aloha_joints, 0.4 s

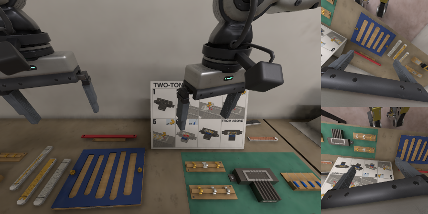R joints -17 133 47 130 -45 80 -120, 283 -191 288, 0 0 -100, 0 100 0, 110. L joints 106 32 -75 102 -71 109 -105, 388 110 303, 0 0 -100, 0 100 0, 110. Torso joints 380. Base. Camera 123 -28 468, 76 -26 -59, -32 -95 0
[1.846, 0.565, -1.307, 1.786, -1.238, 1.908, -1.831, 1.00, -0.302, 2.316, 0.819, 2.262, -0.785, 1.395, -2.099, 1.00, 0.380, 0.000, 0.000, 0.000]

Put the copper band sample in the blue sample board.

[1.847, 0.560, -1.309, 1.782, -1.239, 1.909, -1.831, 1.00, -0.299, 2.311, 0.817, 2.264, -0.786, 1.396, -2.099, 1.00, 0.380, 0.000, 0.000, 0.061]
